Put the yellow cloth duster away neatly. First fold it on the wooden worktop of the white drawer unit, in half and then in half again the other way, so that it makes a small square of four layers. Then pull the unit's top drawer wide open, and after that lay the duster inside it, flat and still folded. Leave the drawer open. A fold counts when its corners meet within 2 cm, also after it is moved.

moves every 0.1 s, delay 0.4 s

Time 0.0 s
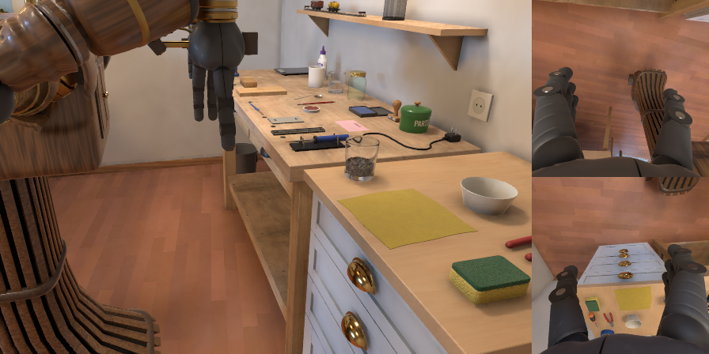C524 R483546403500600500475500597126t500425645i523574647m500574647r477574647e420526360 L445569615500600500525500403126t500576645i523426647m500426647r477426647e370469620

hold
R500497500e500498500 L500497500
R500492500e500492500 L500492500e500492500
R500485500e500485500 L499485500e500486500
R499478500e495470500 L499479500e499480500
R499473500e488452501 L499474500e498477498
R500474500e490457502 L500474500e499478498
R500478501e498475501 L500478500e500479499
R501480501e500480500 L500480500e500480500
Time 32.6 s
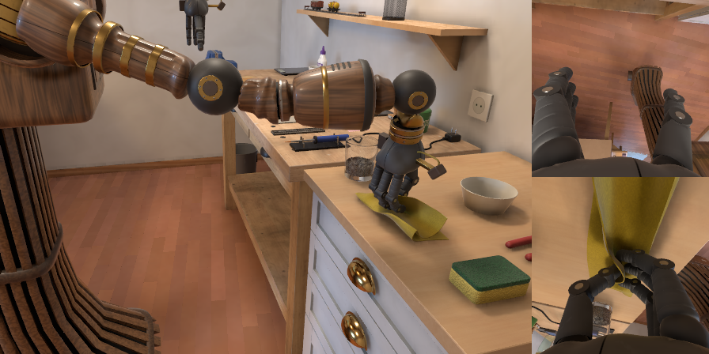C524 R567596439505599516416513447001t500495641i523504642m500513644r477504643e479539435 L445540615500600500525500403126t500576645i523426647m500426647r477426647e370440620

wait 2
Rt500485503i500499501m500497501r500499500
Rt500483504
Rt500483504m500498502
Rt500483503m500501502
Rt500483501
Rt500484500
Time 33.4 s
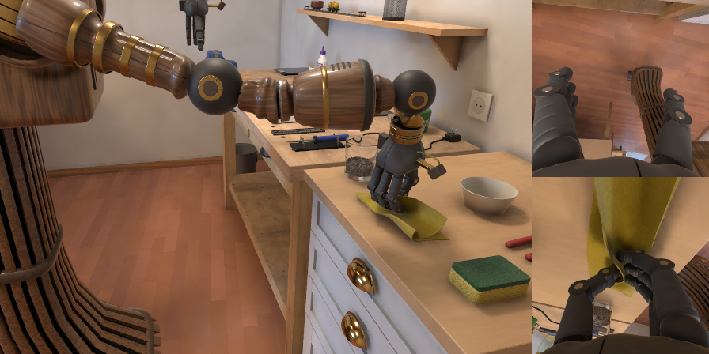C524 R567596439505599516416513447001t500494642i523504642m500513644r477512646e479539435 L445540615500600500525500403126t500576645i523426647m500426647r477426647e370440620

Rt500485499
Rt500488499
hold
hold
hold
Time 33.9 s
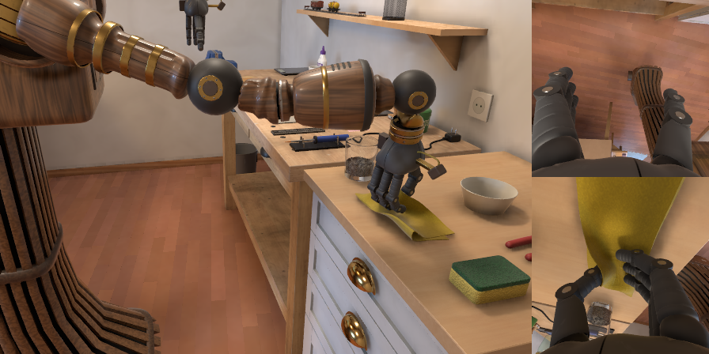C524 R567596439505599516416513447025t500469646i523503643m500512647r477511646e479539435 L445540615500600500525500403126t500576645i523426647m500426647r477426647e370440620

hold
R502498501500500499500t500511500i500519504m500516500r500517500
R505497503501500498500t500502500i500534504m500524500r500524500
R507494505501501496500t500497500i500532504m500522501r500523501
R509491505501502495500m500520500r500520500
R508486501502505497500i500514500r500513500
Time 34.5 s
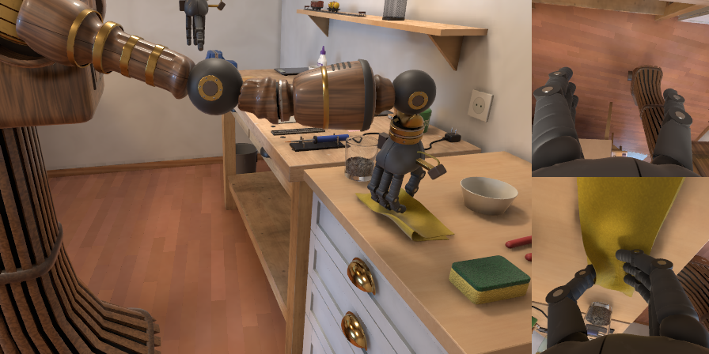C524 R567596439505599516416513447037t500457645i523503643m500512647r477511646e479539435 L445540615500600500525500403126t500576645i523426647m500426647r477426647e370440620

R505480494502508500500m500508499
R500478484501509502500
R496479475500509503500
R494483468501509504500
R493487467501510504500
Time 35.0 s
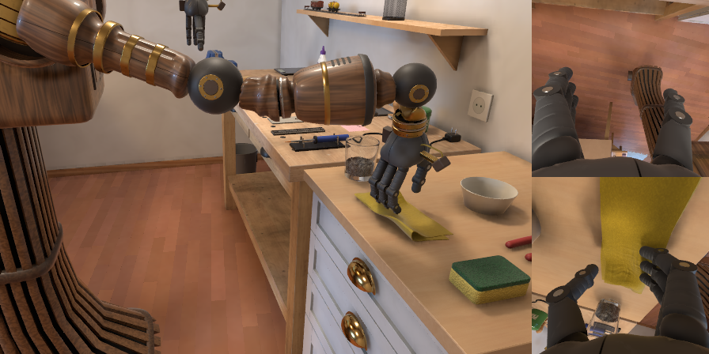C524 R571592441511598518415519451064t500457645i523537647m500539647r477539647e479538435 L445540615500600500525500403126t500576645i523426647m500426647r477426647e370440620

R494491474500510503500
R496494483500509502500
R498497493500505502500
R499499498
R500499500500500500500
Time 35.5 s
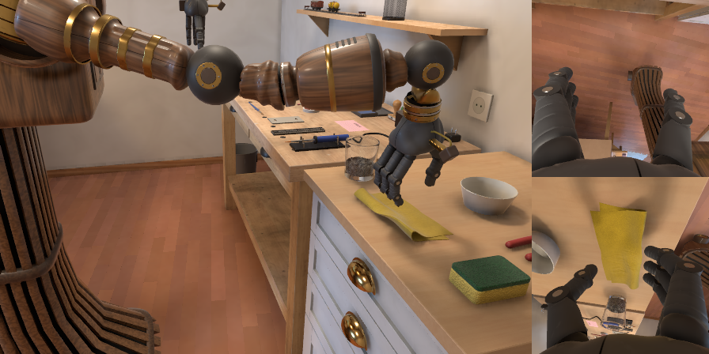C524 R570582427509598518406514468069t500456645i523542647m500543647r477543647e480532428 L445540615500600500525500403126t500576645i523426647m500426647r477426647e370440620

R500499500
hold
R500500500
R505503500501500496500
R511506499502500492500
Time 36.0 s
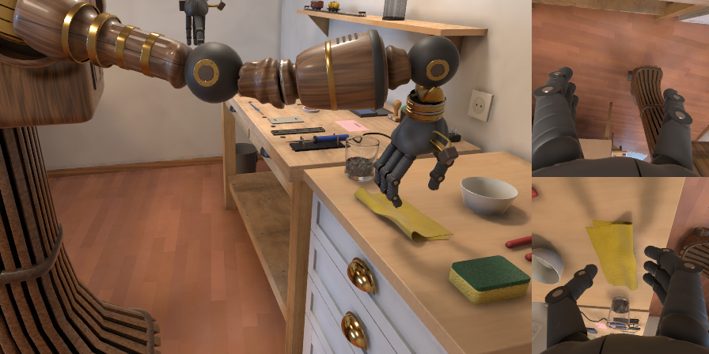C524 R569581423508598517404512476069t500456645i523542647m500543647r477543647e479531426 L445541615500600500525500403126t500576645i523426647m500426647r477426647e370440620

R517510497503500488500
R520512497504500486500
R513514497503500489500
R503512496501500494500
R496511496500500497500
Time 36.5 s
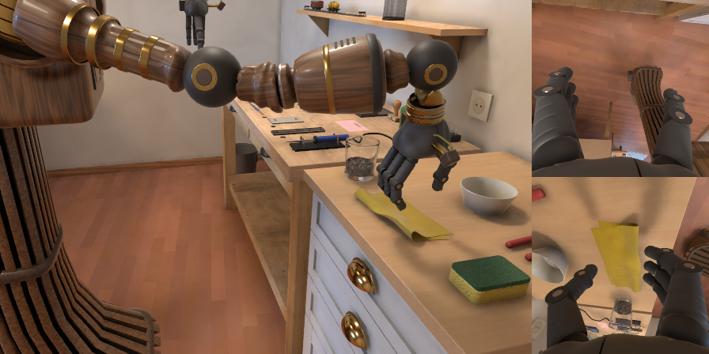C524 R571582423514597519405518476069t500456645i523542647m500543647r477543647e479533425 L445541615500600500525500403126t500576645i523426647m500426647r477426647e370440620

R493510497
R493509498
R493507498
R493506497
R492505496
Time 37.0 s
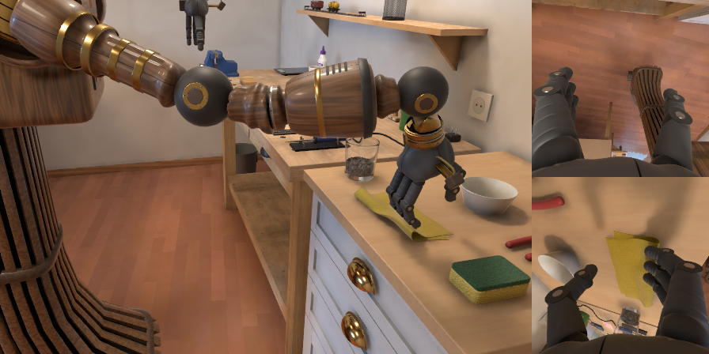C524 R576589421529593522409534477069t500456645i523542647m500543647r477543647e475541422 L445540615500600500525500403126t500576645i523426647m500426647r477426647e370440620

R493503497
R495502498
hold
R499500500
hold
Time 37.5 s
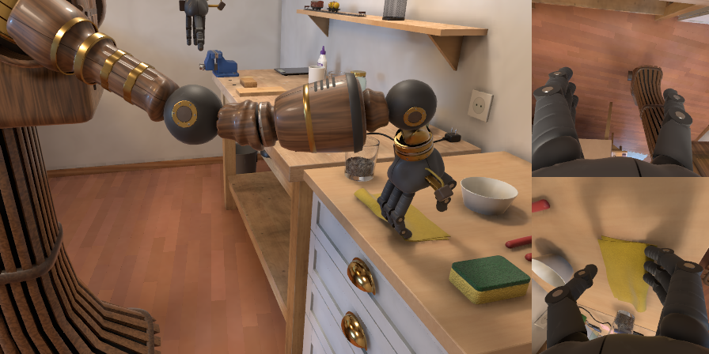C524 R573593419529593522409534477069t500456645i523542647m500543647r477543647e471548419 L445540615500600500525500403126t500576645i523426647m500426647r477426647e370440620

hold
R499494502
R498489505499501500500
R495486513498501500500
R492485524498500499500
R490488536498500499500
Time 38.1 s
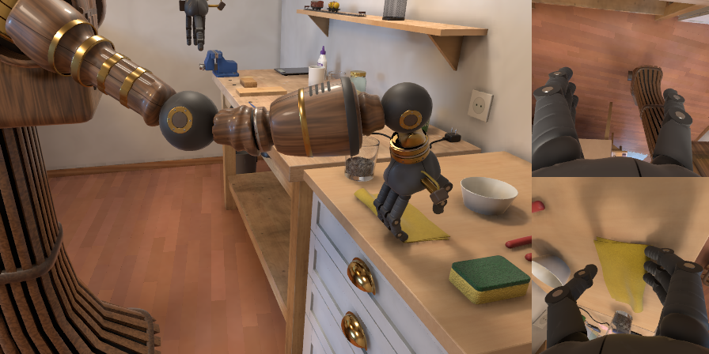C524 R571594419529593522409534477069t500456645i523542647m500543647r477543647e470549418 L445540615500600500525500403126t500576645i523426647m500426647r477426647e370440620

R489492544498501500500
R489496547498501500500
R490499545
R495504536499500500500
R501510525
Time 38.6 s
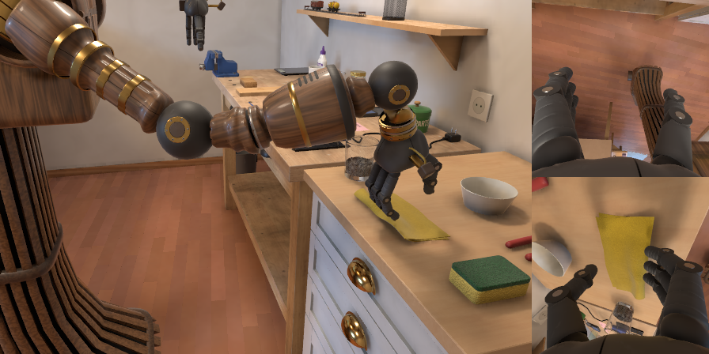C524 R568587429531593519409535477069t500456645i523542647m500543647r477543647e467555421 L445540615500600500525500403126t500576645i523426647m500426647r477426647e370440620

R505512514
R507512506
R507511502
R506509501
R504505501
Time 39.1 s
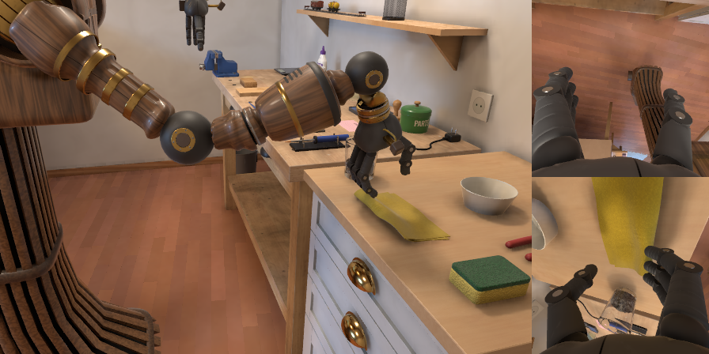C524 R564588451531594516409534477069t500456645i523542647m500543647r477543647e466562433 L445540615500600500525500403126t500576645i523426647m500426647r477426647e370440620

R503503501
hold
hold
hold
hold
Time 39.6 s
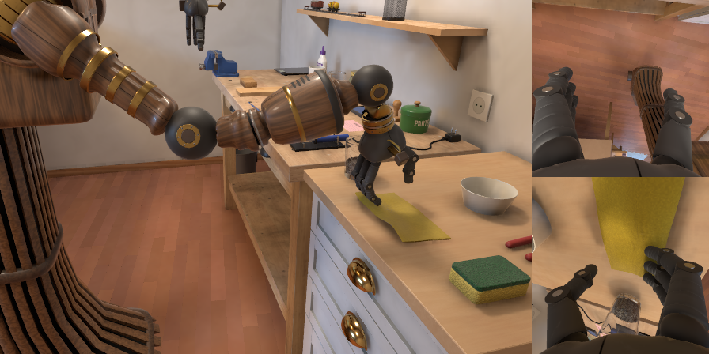C524 R568594453531594516409534477069t500456645i523542647m500543647r477543647e467560436 L445540615500600500525500403126t500576645i523426647m500426647r477426647e370440620

hold
R499499499
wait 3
R500488494501500501500t500494500i500506500m500505500r500505500
R499476487503499502500
R499471484504499502500t500495500
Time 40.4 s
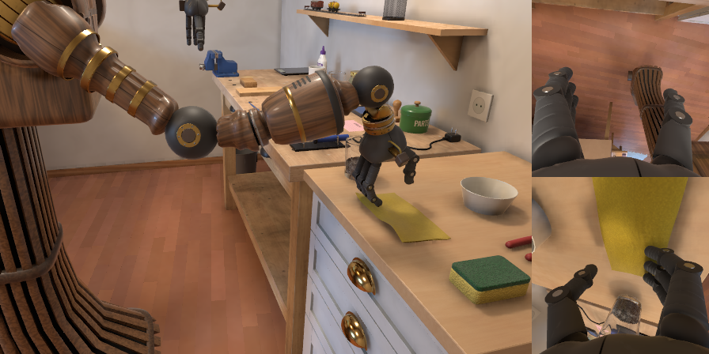C524 R568594452531594516409534477069t500456645i523542647m500543647r477543647e467560436 L445540615500600500525500403126t500576645i523426647m500426647r477426647e370440620

R499472486504498500500
R501479494504493490500
R504485503505489479500m500501500
R506487508507488475500
R508484508508488474500
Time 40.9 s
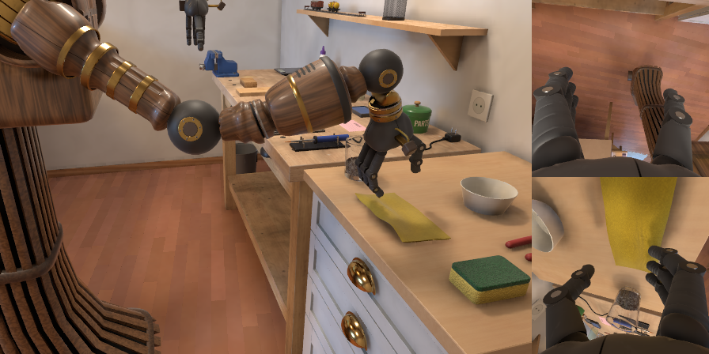C524 R568584447529594521408533477078t500451645i523548647m500547647r477547647e469556432 L445540615500600500525500403126t500576645i523426647m500426647r477426647e370440620

R508481507510490473500
R509479505512492473500
R509477503514494473500
R508476501516498473500
R507476497519503474500
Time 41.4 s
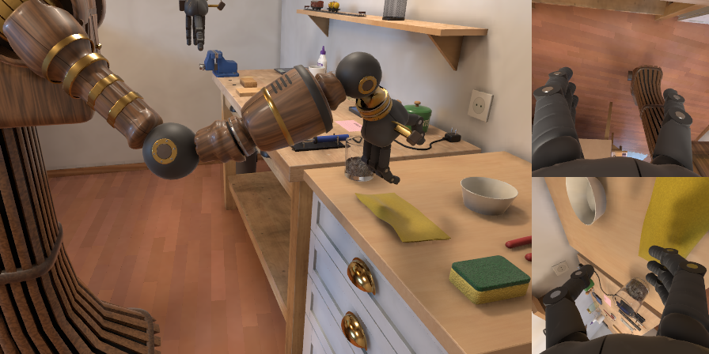C524 R572575450557572539435569467079t500451645i523548647m500548647r477548647e461564421 L445540615500600500525500403126t500576645i523426647m500426647r477426647e370440620

R506477493522507476500
R506480489525512479500
R505484486526516482500
R504490485526519487500
R503495485526521492500
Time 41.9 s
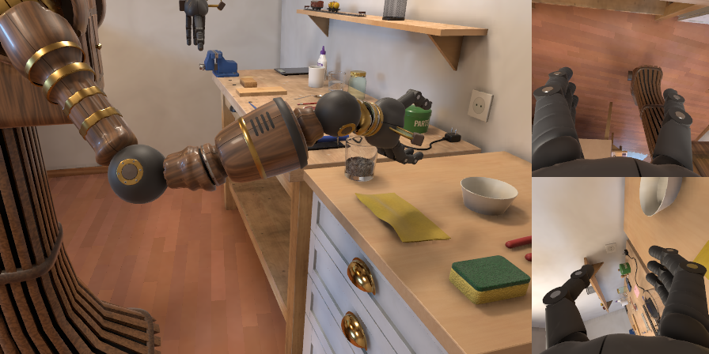C524 R577560451580522555479597492080t500451645i523548647m500548647r477548647e449570410 L445540615500600500525500403126t500576645i523426647m500426647r477426647e370440620

R501497487523519495500
R500499492516513497500
R500502496510508500500
R500502497507506502500
R500501497506506502500
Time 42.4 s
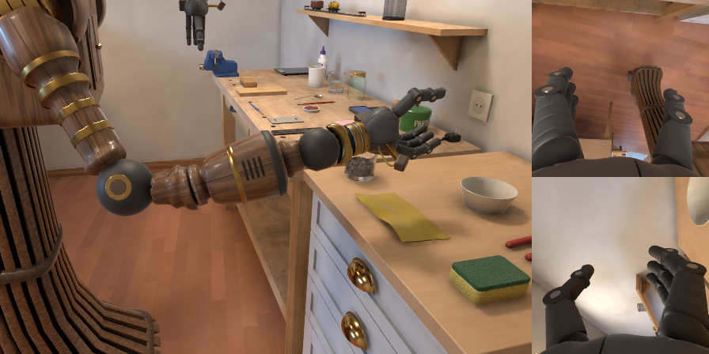C524 R579553442595479525510591539080t500451645i523548647m500548647r477548647e441578414 L445540615500600500525500403126t500576645i523426647m500426647r477426647e370440620

R500501497506506502500
R500501497507505502500
R500501497507505501500
R500501497506506501500
R499501496506506501500
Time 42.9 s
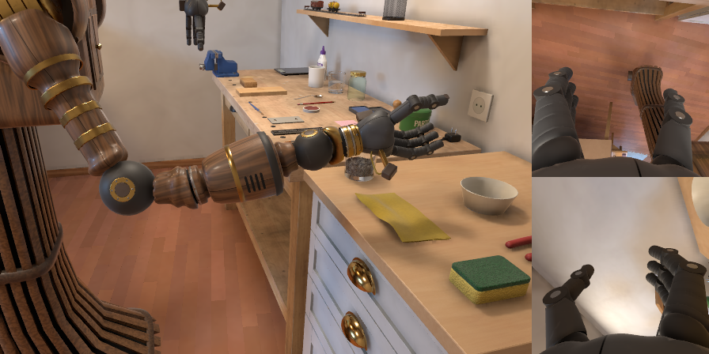C524 R580554439597476507517583553080t500451645i523548647m500548647r477548647e440581421 L445540615500600500525500403126t500576645i523426647m500426647r477426647e370440620

R499501496506505501500
R499504495510508503500
R499509492518514509500
R498515491523518515500
R496520493523517521500
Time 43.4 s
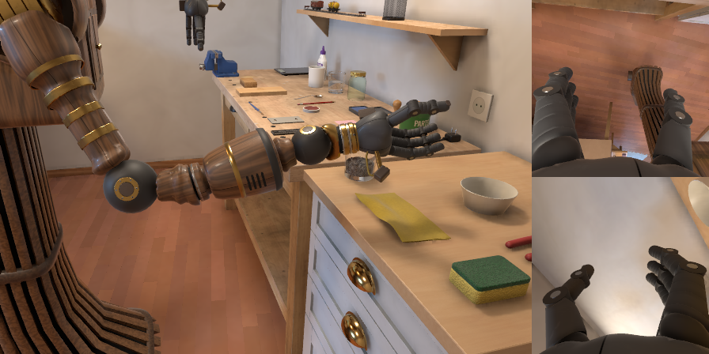C524 R580555437598479494521577561080t500451645i523548647m500548647r477548647e440583425 L445540615500600500525500403126t500576645i523426647m500426647r477426647e370440620

R493524496522514526500
R491525499519509530500
R490524503517504532500
R489522506515500533500
R488520509513497534500
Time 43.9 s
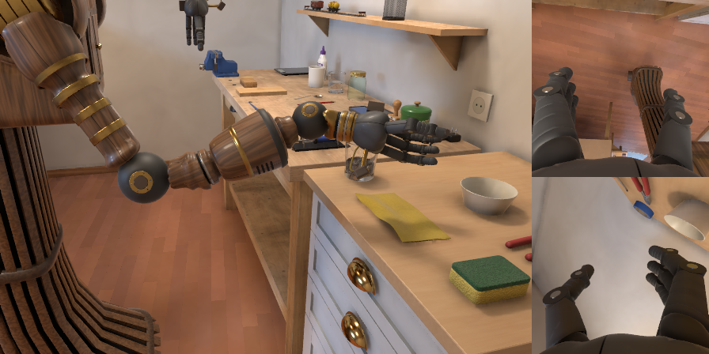C524 R578564432593513465522557579080t500451645i523548647m500548647r477548647e443583434 L445541615500600500525500403126t500576645i523426647m500426647r477426647e370440620

R488516510513495535500
R489512509513494535500
R492507507512495530500
R494504504511497526500
R495504503510498524500
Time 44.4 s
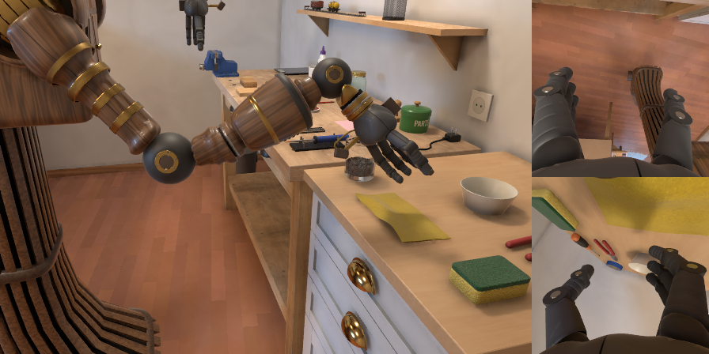C524 R572577435564572475493538592080t500451645i523548647m500548647r477548647e456573436 L445540615500600500525500403126t500576645i523426647m500426647r477426647e370440620

R497502503509500521500
R499500502507502517500
R499499500504502511500
R499500500501501505500
R500500500500501501500
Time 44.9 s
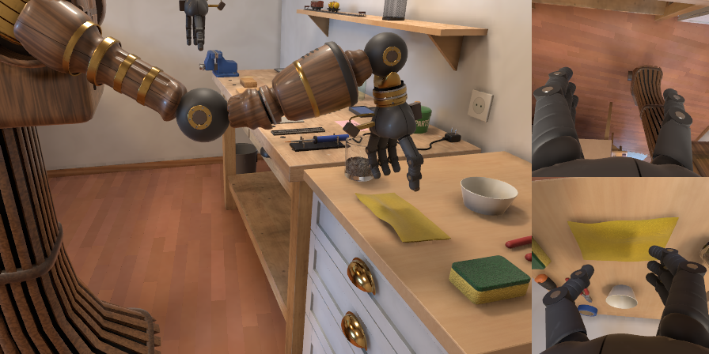C524 R567582439519598497474508596080t500451645i523548647m500548647r477548647e473552437 L445540615500600500525500403126t500576645i523426647m500426647r477426647e370440620

R500500500
hold
R499503499
R499507500
R499512501500500501500
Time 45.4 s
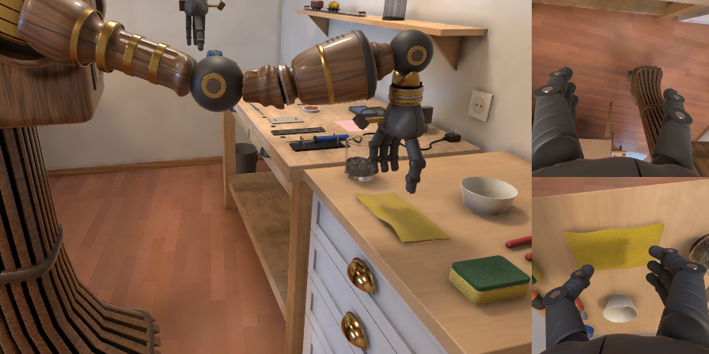C524 R567582440505600501476500597080t500451645i523548647m500548647r477548647e479538439 L445540615500600500525500403126t500576645i523426647m500426647r477426647e370440620

R499518501
R499521501500500501500
R499522501
R500519501
R500516500
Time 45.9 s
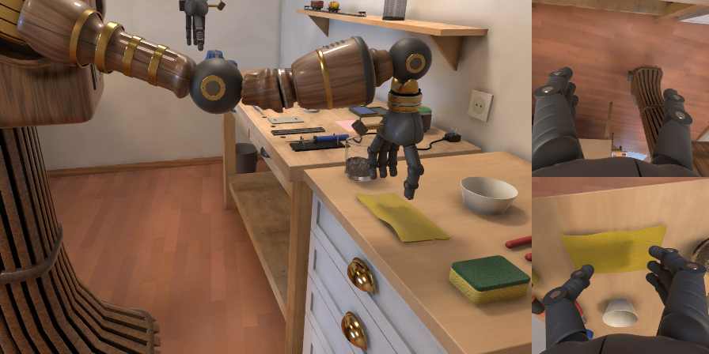C524 R566586440504600501476500597080t500451645i523548647m500548647r477548647e479539439 L445540615500600500525500403126t500576645i523426647m500426647r477426647e370440620

R499511499
R500507499
R500504500
hold
R500500500
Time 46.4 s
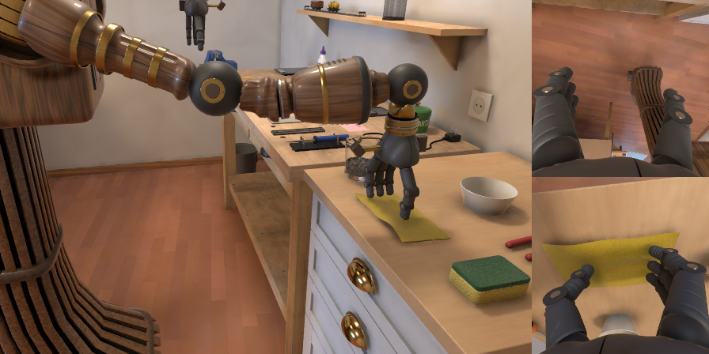C524 R566597440503600501476500597080t500451645i523548647m500548647r477548647e478540440 L445540615500600500525500403126t500576645i523426647m500426647r477426647e370440620

hold
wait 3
R499500500
hold
R500501500
R499501500500501500500
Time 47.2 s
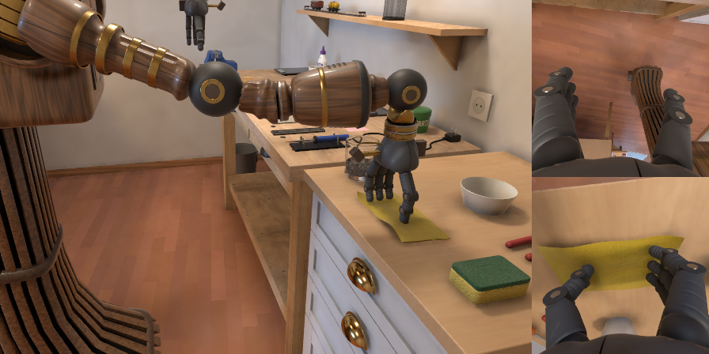C524 R566598440504600501476500597080t500451645i523548647m500548647r477548647e478541440 L445540615500600500525500403126t500576645i523426647m500426647r477426647e370440620

R498500500499503501500
R497500499499506502500
R495501498500509502500
R495501498500510502500
R496500499500508501500
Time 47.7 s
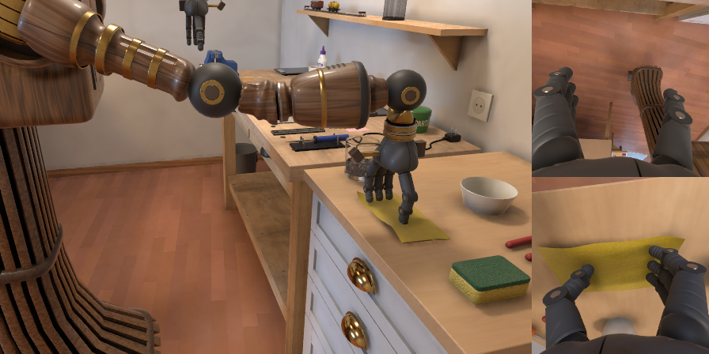C524 R566599440503600501477500597080t500451645i523548647m500548647r477548647e478541440 L445540615500600500525500403126t500576645i523426647m500426647r477426647e370440620

R497501499500509501500
R499502499499514501500
R500502500499521500500
R500502500500528500500
R500501500500532500500
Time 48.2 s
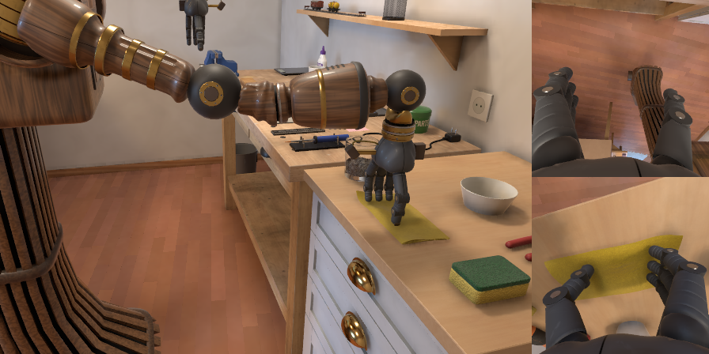C524 R564599440500600501493499600080t500451645i523548647m500548647r477548647e478542440 L445540615500600500525500403126t500576645i523426647m500426647r477426647e370440620

R500501499499534500500r500498500
R500502500500535500500
R500502500500535500500
R500501499499535501500i500500499
R500501499500535501500r500498500
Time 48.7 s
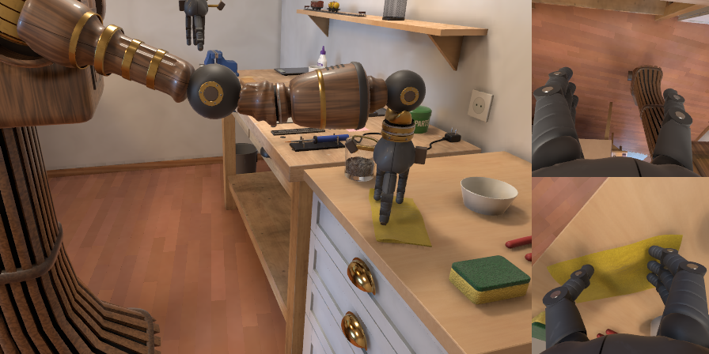C524 R564599440500600500540499592080t500451645i523548647m500548647r477549647e478542440 L445540615500600500525500403126t500576645i523426647m500426647r477426647e370440620

R500502499500535500500
R499502499499534500500i500501500
R499501500500532501500
R499501500500529501500
R500501499500524501500
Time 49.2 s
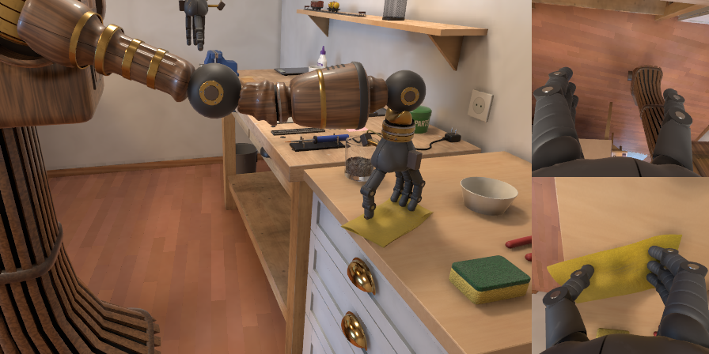C524 R564599440500600501588499547080t500451645i523548646m500548647r477548646e478542440 L445541615500600500525500403126t500576645i523426647m500426647r477426647e370440620

R499501499500521500500
R498502498500519500500
R496501498500518501500
R494501497500518501500
R493502496500518501500
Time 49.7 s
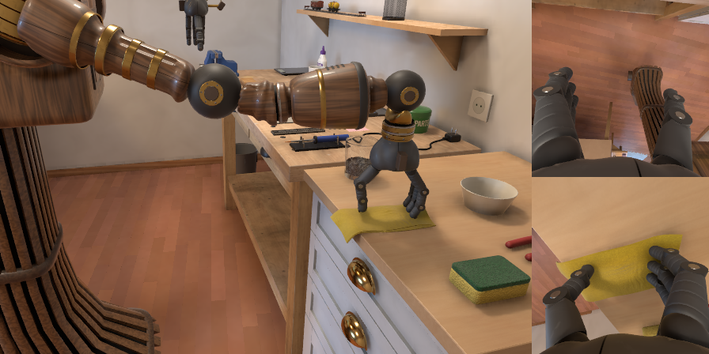C524 R564599440500600500600500494080t500451645i523548646m500548647r477548646e478542440 L445540615500600500525500403126t500576645i523426647m500426647r477426647e370440620

R492502495501517501500
R491501495501517501500
R490502495500518501500
R491502495500518501500
R491501496501517500500
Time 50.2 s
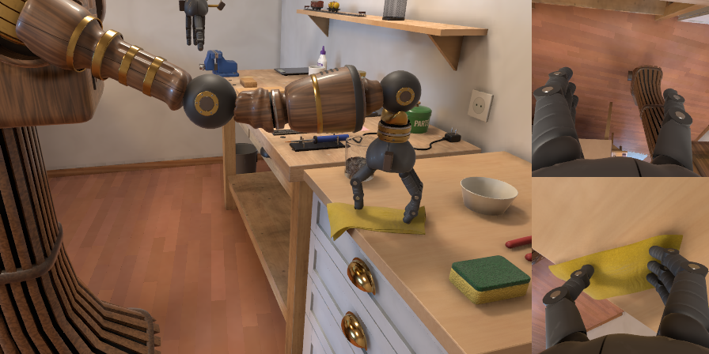C524 R561599438501600499592499460080t500451645i523548646m500548647r477548646e476546439 L445540615500600500525500403126t500576645i523426647m500426647r477426647e370440620

R492501496501517500500
R493502496501518501500
R495501498501516501500r500498501
R497501499501512501500
R498502500501509501500
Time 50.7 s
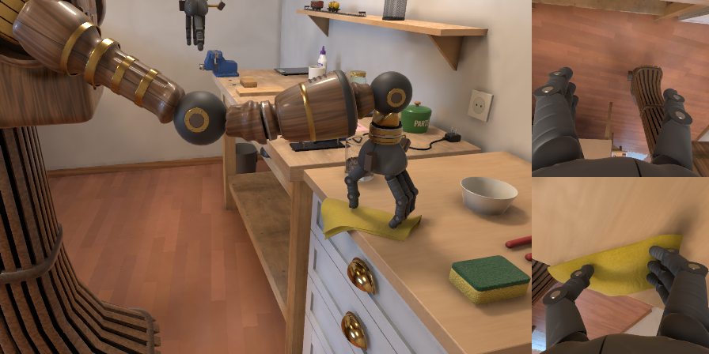C524 R557599436501600500573499432080t500451645i523548646m500548646r477548646e472553435 L445541615500600500525500403126t500576645i523426647m500426647r477426647e370440620

hold
Rr500497500
hold
hold
hold
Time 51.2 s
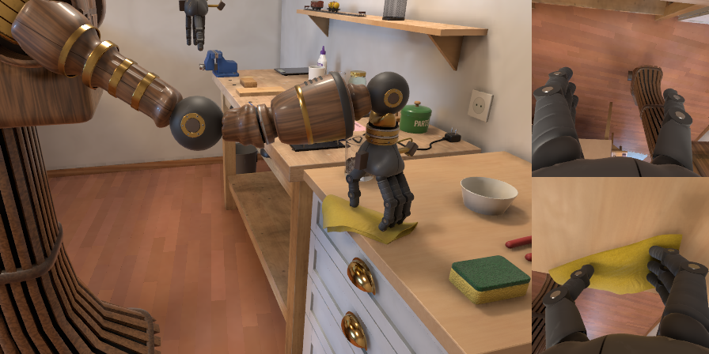C524 R555599435500600500555499416080t500451645i523548646m500548647r477549647e470555433 L445540615500600500525500403126t500576645i523426647m500426647r477426647e370440620

hold
hold
R500496500500500500500
R499492501501499499500
R498485502502494497500r500499500
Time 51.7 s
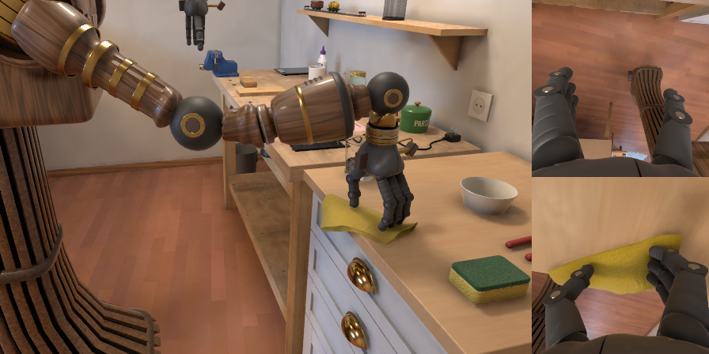C524 R555599435500600499555499416080t500451645i523548646m500548647r477548647e470555433 L445540615500600500525500403126t500576645i523426647m500426647r477426647e370440620

R497480503501487495500r500501500
R495478505500476493500r500502500
R492479507500465492500
R491481509498458491500
R490483510496454489500
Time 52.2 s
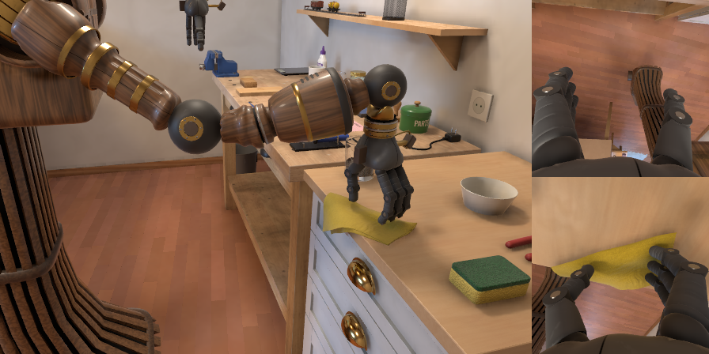C524 R555595435503600501560498420080t500451645i523548646m500548647r477546647e469556432 L445540615500600500525500403126t500576645i523426647m500426647r477426647e370440620

R489483511494453489500
R489483510492454489500
R490484510491456489500
R491486509491460489500
R494490507492470492500
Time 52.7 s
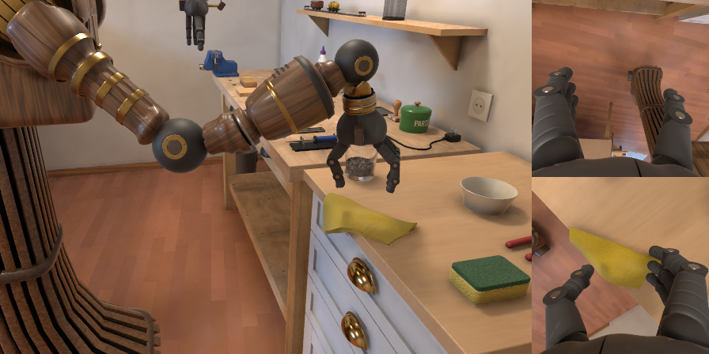C524 R550584440520598505596481481080t500450645i523548646m500548647r477548647e463564428 L445540615500600500525500403126t500576645i523426647m500426647r477426647e370440620

R496493504494481495500
R498497502498491497500
R500499500
R500499500500500500500
R500499500
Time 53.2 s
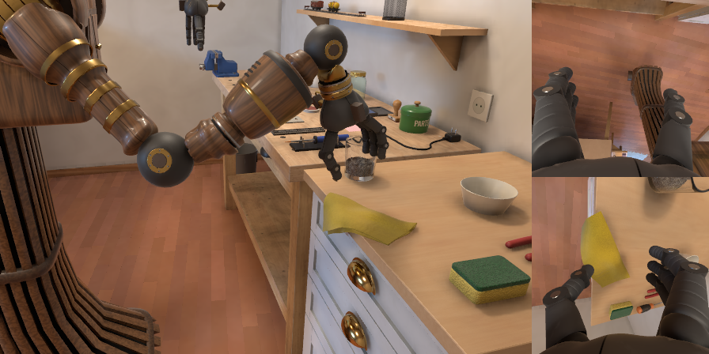C524 R546576445534594509579467551080t500450645i523548646m500548647r477548647e457569424 L445540615500600500525500403126t500576645i523426647m500426647r477426647e370440620

hold
hold
hold
R497504497500498502500
R495509495500496505500
R492516491499494508500
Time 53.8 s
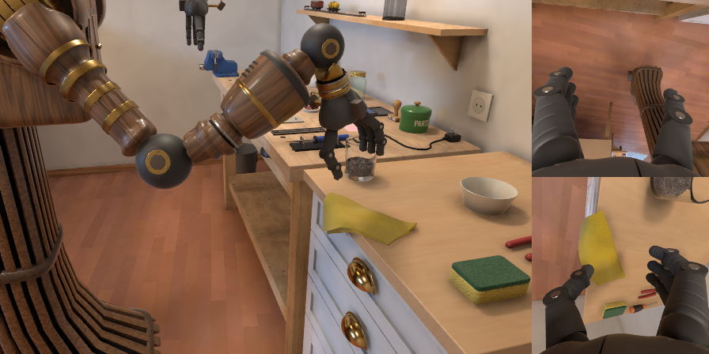C524 R546576445535593509576466556080t500450645i523548646m500548647r477548647e456569423 L445540615500600500525500403126t500576645i523426647m500426647r477426647e370440620

R489522488498492510500
R487526487497491511500
R488526488496491510500
R490525491497493508500
R494523495498496505500
